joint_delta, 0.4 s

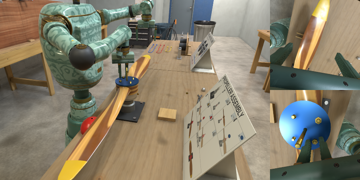R joints 78 43 -78 127 -140 121 110, 353 -155 1057, 0 0 -100, -93 -36 0, 21. L joints 103 59 -84 119 -122 124 115, 390 259 1169, 0 0 -100, 99 13 0, 110. Torso joints 410. Base. Camera 637 -1046 1433, -22 87 -44, 97 24 0

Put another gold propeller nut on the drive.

R570496532497555555478500 B500500500
